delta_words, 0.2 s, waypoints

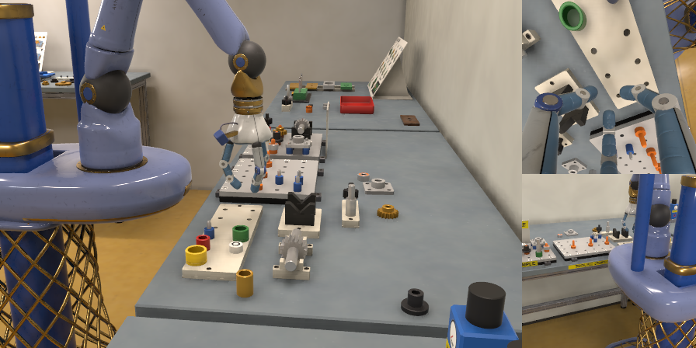R -26 365 1108, 1 100 1, -42 0 91, 34, tips 0 -25 146, 22 12 147, -21 12 146. Base. Camera 446, 0 30 95, 100 1 0

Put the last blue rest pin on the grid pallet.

R left 37 up 2 near 48 ccw 6 tipleft 1 open 1t500500500i500500499m501500500 B500500500
